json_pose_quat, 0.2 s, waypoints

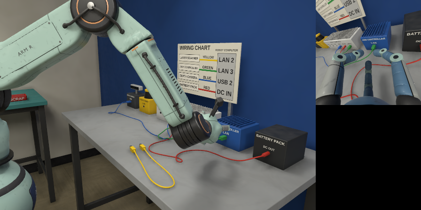R 605 -227 116, 85 44 -28, 10 -66 -75, 28, tips 0 -21 147, 19 11 147, -19 11 147. Base. Camera 18 -729 381, 56 79 -24, 82 -58 0
{"arm": {"position": [0.605, -0.227, 0.116], "rotation": [0.381, -0.782, 0.164, -0.465], "gripper": 0.028, "thumb": [0.000, -0.021, 0.147], "index": [0.019, 0.011, 0.147], "middle": [-0.019, 0.011, 0.147]}, "base": [0.000, 0.000, 0.000]}

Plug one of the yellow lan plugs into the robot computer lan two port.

{"arm": {"position": [0.575, -0.205, 0.119], "rotation": [0.324, -0.824, 0.035, -0.464], "thumb": [0.000, -0.022, 0.146], "index": [0.020, 0.011, 0.147], "middle": [-0.019, 0.011, 0.146]}}
